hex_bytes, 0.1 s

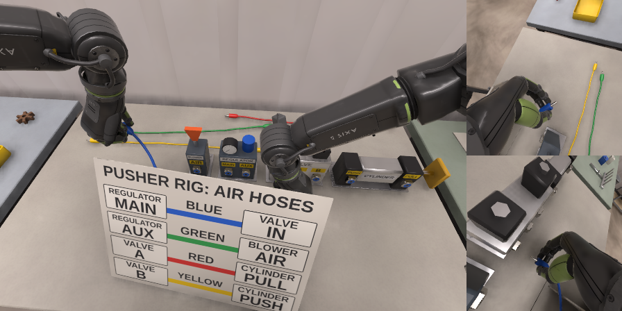R 124 542 281, -30 95 2, 95 30 -8, 10, tips 14 35 124, 24 60 126, 6 60 125, -10 43 56, -22 42 51. L -243 369 363, 13 86 50, 66 -45 60, 10, tips 14 -35 124, 24 -60 125, 5 -60 124, -10 -43 56, -22 -42 51. Base. Camera 599, 0 79 61, 100 0 0

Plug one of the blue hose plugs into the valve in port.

800800800800800800FFF800800800800800800800800800800800800800800800800800800800800800FFF800800800800800800800800800800800800800800800800800800
